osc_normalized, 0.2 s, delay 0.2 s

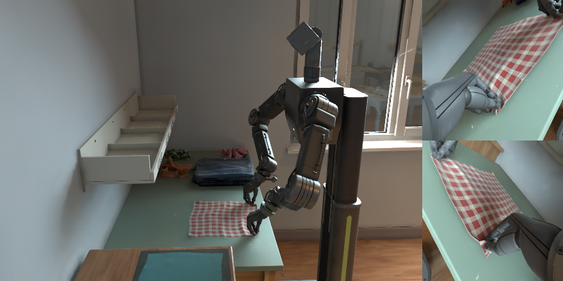R 273 -140 14, -1 0 -100, 94 35 -1, 0, tips 14 32 105, 19 44 106, 4 44 106, -11 38 102, -23 40 92. L 284 119 14, 0 1 -100, -94 34 0, 0, tips 13 -34 106, 19 -39 105, 3 -41 106, -11 -38 102, -23 -39 92. Base. Camera 458 1495 867, 0 -95 -31, -100 1 -2

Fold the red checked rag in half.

[0.006, 0.001, 0.059, 0.000, 0.000, 0.000, 1.00, 0.000, 0.000, 0.000, 0.000, 0.000, 0.000, 0.000, 0.000, 0.000, 0.000, 0.000, 0.000, 0.000, 0.000, 0.000, 0.006, -0.001, 0.055, 0.000, 0.000, 0.000, 0.99, 0.000, 0.000, 0.000, 0.000, 0.000, 0.000, 0.000, 0.000, 0.000, 0.000, 0.000, 0.000, 0.000, 0.000, 0.000, 0.000, 0.000, 0.000]
